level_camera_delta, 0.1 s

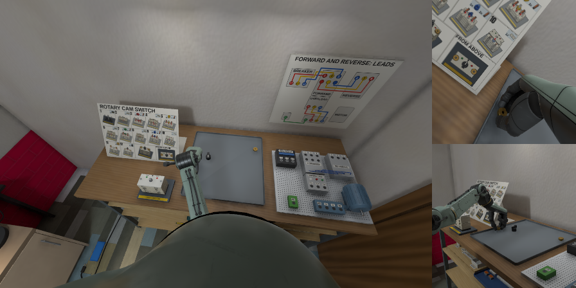R -125 824 498, 0 100 0, 10 0 100, 16, tips 20 40 148, 30 75 149, 8 75 150, -14 51 67. Base. Camera 833, 0 79 61, 100 0 0

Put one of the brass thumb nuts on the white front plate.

R500498500500500500485t500511497i499496499m500493498r500500500
